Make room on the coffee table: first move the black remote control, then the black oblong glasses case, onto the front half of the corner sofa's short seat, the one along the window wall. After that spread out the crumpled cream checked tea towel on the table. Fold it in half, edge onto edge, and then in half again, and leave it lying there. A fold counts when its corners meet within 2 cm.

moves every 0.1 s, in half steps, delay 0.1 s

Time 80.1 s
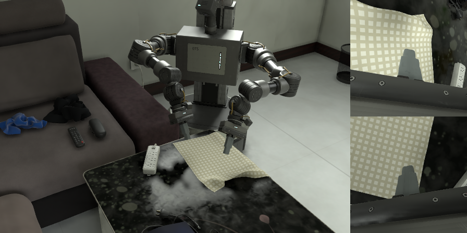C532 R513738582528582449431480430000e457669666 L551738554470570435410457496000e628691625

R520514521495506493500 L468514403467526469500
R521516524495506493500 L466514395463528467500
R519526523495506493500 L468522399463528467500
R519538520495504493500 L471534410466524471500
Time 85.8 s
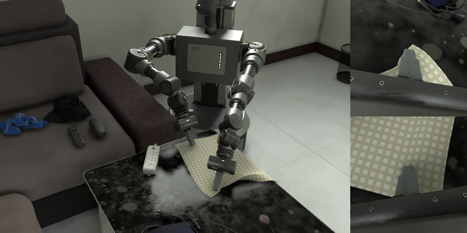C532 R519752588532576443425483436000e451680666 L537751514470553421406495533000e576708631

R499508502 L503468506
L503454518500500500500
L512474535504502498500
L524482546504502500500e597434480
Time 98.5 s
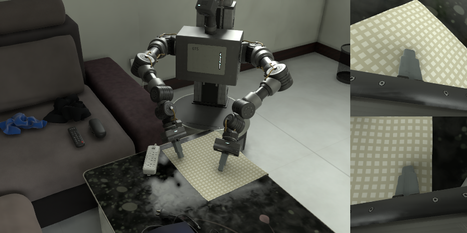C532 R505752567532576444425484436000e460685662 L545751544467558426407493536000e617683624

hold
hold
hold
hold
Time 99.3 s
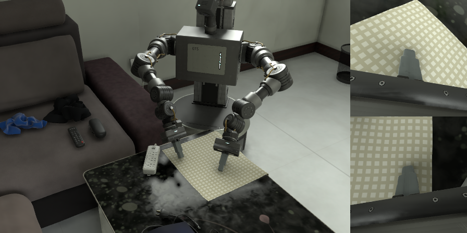C532 R505752567532576444425484436000e460685662 L545751544467558426407493536000e617683624

hold
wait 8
R497508494500500500500 L499508495
R496508486498502499500 L498508487
R495508476497502498500 L495508476
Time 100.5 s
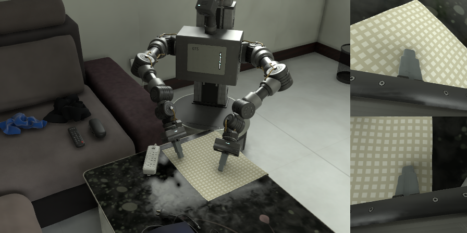C532 R505752566532576443425484436000e460685662 L545751543467558426407493536000e617683624

R493508468494502499500 L492508466
R491508460492504498500 L490508457
R491508456493504496500 L489508455
R492508454491504495500 L489508455
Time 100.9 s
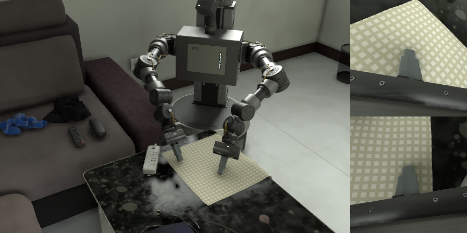C532 R503752559532572439423482438000e466689661 L544751536467558426407493535000e611686623

R492508454491504495500 L492508454
R491510456491504495500 L491508456
R493510459493504496500 L491508460
R494510471 L494508471
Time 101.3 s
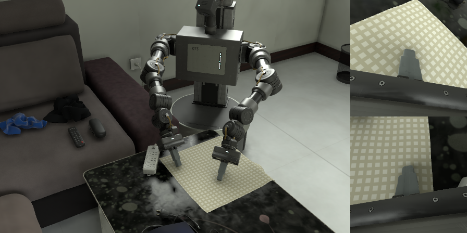C532 R502751550534567434421482441000e477696659 L542751527467559426407493536000e602690623

R497510482497502501500e547530499 L497508482
Re518516501 L497508489
R498508496
R500508500500500500500
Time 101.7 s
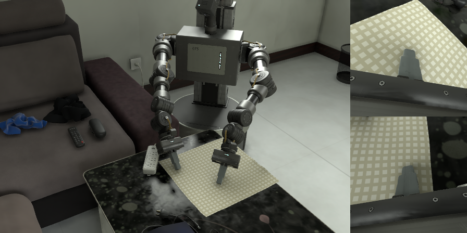C532 R501751547533566432421481442000e484701659 L541751524467558426407493536000e599692624

hold
hold
hold
R499500502 L502500501
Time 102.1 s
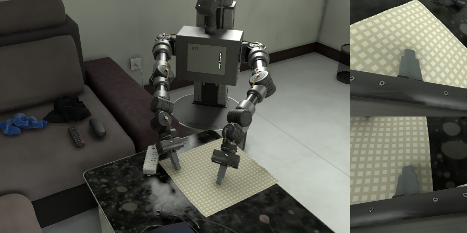C532 R501751547533565432421480442000e483700659 L541751524467558426407493536000e599692624

R498486503 L502488501
R498460508 L504464505
R503438515499498502510 L511442509501496503510
R521440535497494510508 L534444513504488514508e551452499
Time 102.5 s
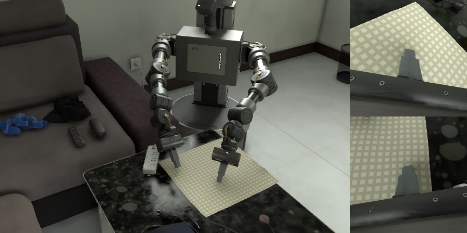C532 R501744548533565432421480442000e474692659 L542745525468559426406492534000e603687624

R543458557496486516512e422442515 L554460515508480523512
R559468573494482519500e433446517 L574470515510474531500
R567472580492480523507 L582472514511470534512
R571478582492478526500 L586478515511468536500
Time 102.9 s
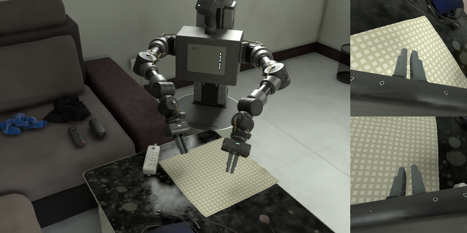C532 R512737561532566432431467436018e461680663 L556738528469557424406472517018e620681624

R572480583492478526506 L588480516511468536506
R573482586492478526500 L587482517511466536500
R573484586492476526506 L584484518510468535506
R571492585492476526500 L579490520511470534500
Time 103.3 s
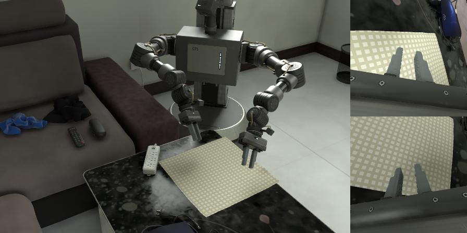C532 R526733579530568433449451429030e460669665 L573734532473555421415448493030e638682628

R573496586491476527506 L579496522511470534506
R575500587491476527500 L574500524511470534500e566506526
R572504587491476527506 L571506525511470534506
R570508586491476527500 L568508525510472531500
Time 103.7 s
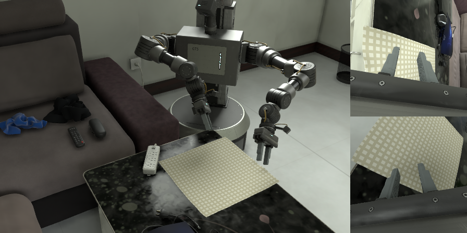C532 R541732596528569433473439426042e469661665 L589734537477555420434430472042e652683633

R570510584491476527504 L567510524510472531504
R566520575490476529500 L560518520511470534500
R556530562489474531500 L551530515511466536500
R539546536489474531500 L534546505513466537500
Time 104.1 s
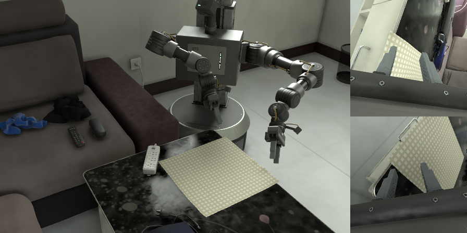C532 R554736612526569433499430428046e483657666 L601738541481556419460420455046e661688638

R521554512490476529500e551514495 L515554495511466536500
R508550498492480523500 L502550492509474528500
R503536495496486516500 L499536495505482519500
R501518498498494508500 L499516497503490511500
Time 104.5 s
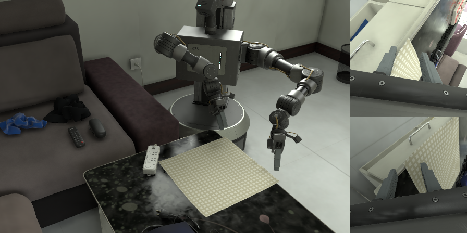C532 R557746613524569432521428434046e491660665 L603747540484557420487418444046e660694637

R500508500
hold
hold
R502502497 L499502495
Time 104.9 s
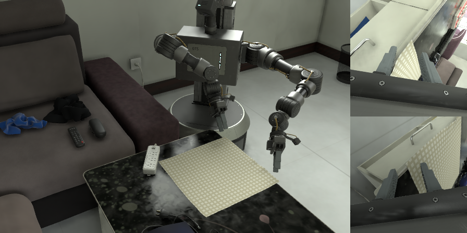C532 R557747613523569432522428434046e491660664 L603748540485558420489418443046e660695637

R502508492 L497506489
R505516482e496528491 L498514480
R508522477e492544486 L497518473
R508526474e496544486 L495520469
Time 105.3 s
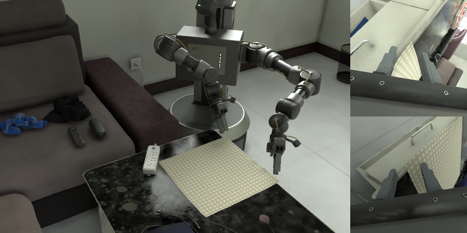C532 R559750610523570432522428434046e491666663 L603750536485558420489418443046e657696636

R508524474 L493518468
R506518481 L495514476
R504512489 L497510485
R502506497 L500504493
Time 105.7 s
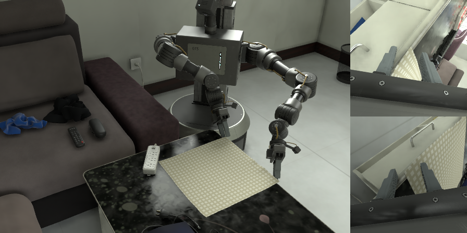C532 R560754605523570432522428434046e492671661 L602754531485558420489418443046e653698633

hold
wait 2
R498498499500500500460 L499500502500500500460
R498498499500500500460 L499500502500500500460
R500500500500500500460 L500500500500500500460
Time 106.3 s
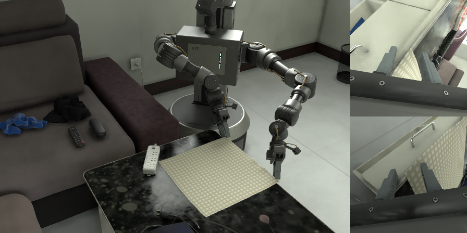C532 R560754605523570432522428434045e492671661 L601754531485558420489418443046e652698633

R500500500500500500462 L500498500500500500460
L500498500
hold
hold
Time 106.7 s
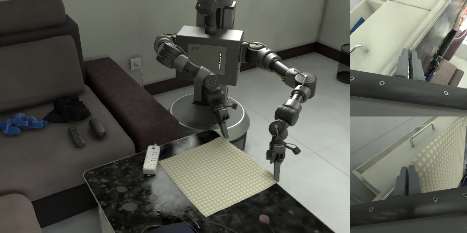C532 R560754605523569432522428434002e492671661 L601753531485558420489418443002e652698633

hold
L500502500
hold
R500502500
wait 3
R500496504500502496500 L501496505499500497500
R500488512502506492500 L502490513499502495500
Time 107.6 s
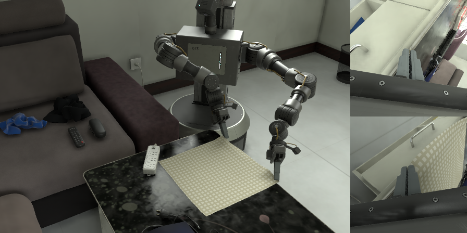C532 R560754606524569432521428434002e492671661 L602753531485557420489418444002e653698633

R502474524503512483500 L502476524499506490500e517472507
R505464535505518475500 L503464534499508486500e522464510
R504456541505522471500 L505454540499508481500
R502452540506522469500 L501452542499508481500
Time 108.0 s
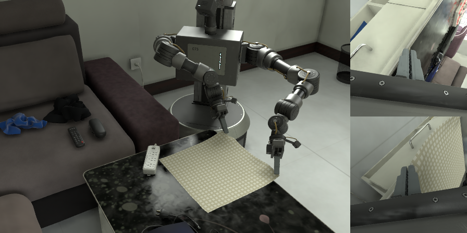C532 R560747612527567431502428430002e488668662 L602747537487558420479419445002e657692635

R501450542506522469500 L499448541499508481500
R497446542507524467500 L497444542499508481500
R493444540507524467500 L493442540499508481500
R492440539507524467500 L490440538499510481500
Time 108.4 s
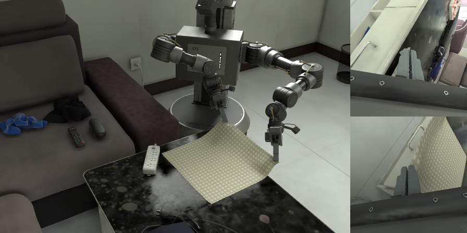C532 R560736621531564430474434429002e484663663 L602736546489559420465422448002e660685638

R489440535506524469500 L487438534498510480500
R488440532506524469500 L487438531498508480500
R485440526507524467500 L483438529499508481500
R483440522507524467500 L480438523499508481500e477450496
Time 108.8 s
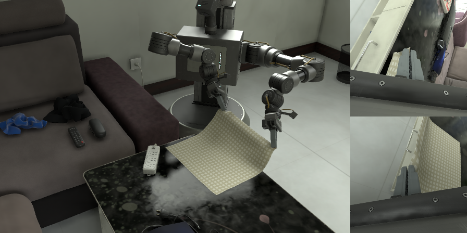C532 R557724627533560427449446433002e480655666 L599724553492559420451427452002e659677638

R481440521507524467500 L479438520500508479500
R478440518505524468500 L478438518499508478500
R479442516506522469500e482454527 L479442516499508481500
R480448514507520472500 L481448512498508483500
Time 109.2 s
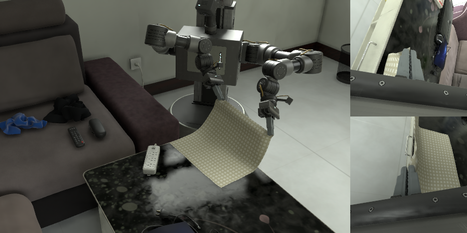C532 R553712631534556424428463441002e476647671 L595712557495559420439435455002e654668637

R486460513505516480500 L485460510498506487500
R490476506502512488500e499470518 L490474506
R496490502e502478513 L496490502500500496500
R499496502501502498500 L500496500
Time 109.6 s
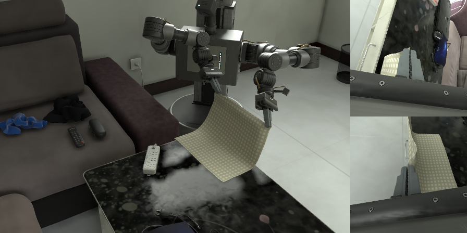C532 R551706633534554423420472446002e475641674 L593706558497559419434438458002e651663637

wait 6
L500500500
hold
hold
R487508495500504496500 L490508494499502497500
R473518487502506492500 L477518487499504495500
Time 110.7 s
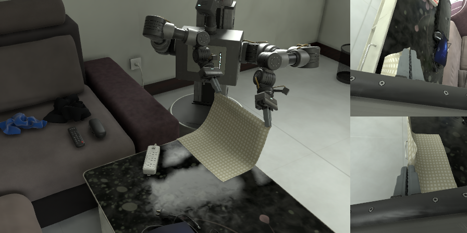C532 R551706633534554423420473446002e474641674 L593706558497559419433439457002e650663637

R449532473503510486500 L456532477498504492500
R427542463504512484500 L437542466499504490500
R410548455502508489500 L422546460
R405546453 L415546456e410520467
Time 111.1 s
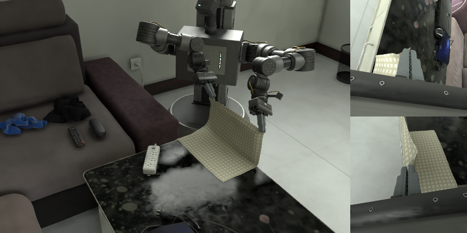C532 R540713626533552421414482452002e458654671 L583713553498559419429443460002e638667631

R409552454501500498500 L416552457498500499500e412524473
R412560456 L421558457
R420568459e400602530 L430568462
R429570464e417598533 L437570466
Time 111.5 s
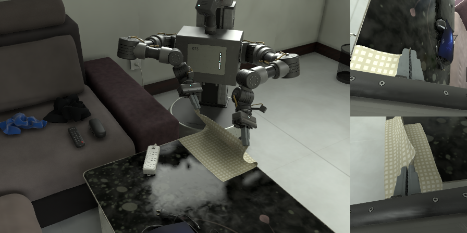C532 R521724617533552422414483452002e435674675 L566724544499559419428443460002e620673626

R442566472e437588529 L449566473
R452564475e452578528 L458564476
R463560481e464568523 L467562481
R468554484e472554521 L474554485
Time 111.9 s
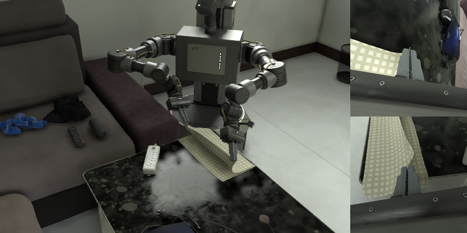C532 R510738611533552422414483452002e424690681 L555738538499559419428443460002e609682624

R476542489e481542517 L481542489
R486526492e490526510 L488524493
R495512497e494512503 L495512497
Re500498500 L498504499
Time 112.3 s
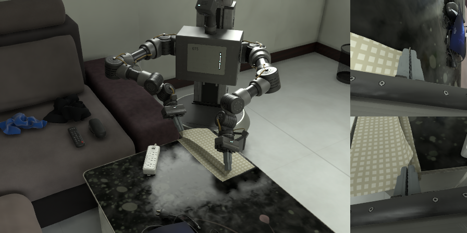C532 R506746609533552421414483452002e421697683 L552745536498559419429443460002e605686623

hold
hold
hold
hold
hold
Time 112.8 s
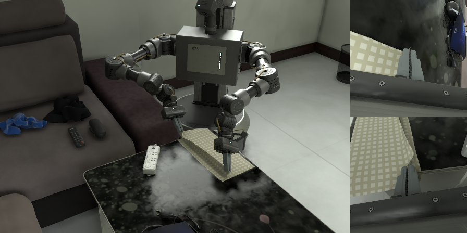C532 R506746609533552421414483452002e422696683 L551746536498559419429443460002e605686623

hold
R499500502500500500524 L501500498500500500524
hold
hold
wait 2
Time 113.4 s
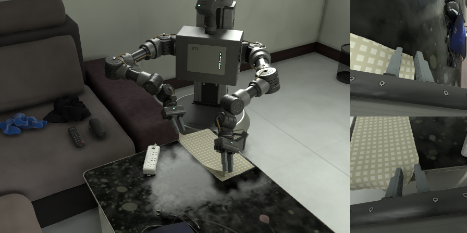C532 R506746609533552421414483452026e421696683 L552746536498559419429443460026e605686623

hold
hold
hold
hold
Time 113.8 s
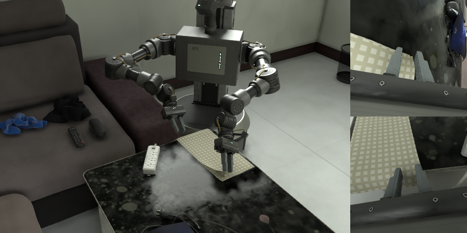C532 R506746609533552421414483452026e421696683 L552746536498559419429443460026e605686623

R500486504 L500486504
R498470508 L499468509
R495446513 L501442514
R492432518 L502430517
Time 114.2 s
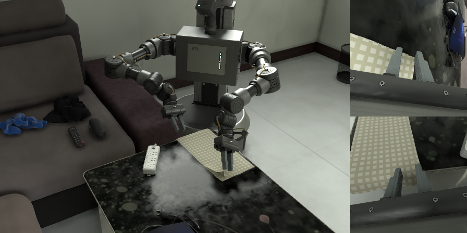C532 R505742610534552421414483452026e421692684 L551742537498559419428443460026e606683624

R491438516 L501436514
R494456510 L500454512
R498480503 L499480506
hold
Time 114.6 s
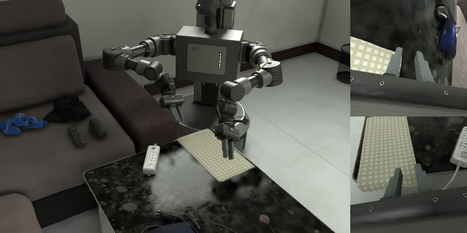C532 R504731613533552421414483452026e420684685 L552730540498559419429443460026e607677624

R502498501 L500500500
hold
hold
hold
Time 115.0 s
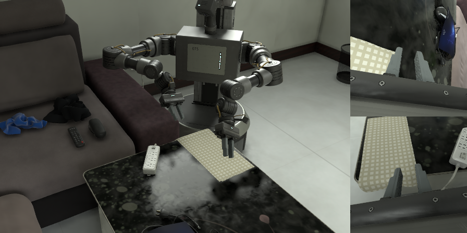C532 R504731613533552421414483452026e420683685 L552730540498559419429443460026e607677624

R502502501502506492500 L502502501500504496500
R505504503507510483505 L504506505501510491494
R509508508515520470500 L508510509500516484500
R515510511522528457505 L512516511501524478493
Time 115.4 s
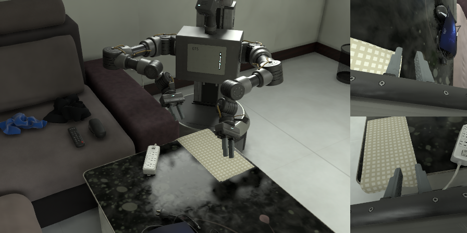C532 R505731613534552422411491456031e420684685 L552731541497559419424446463020e609677624

R518514513525532448500e508508491 L514518512501528475500
R518514513527534444504 L513520514500530472495
R517514514527534444500 L514520515500530472500e526486503
R519514515527534444503 L514520515501532470500
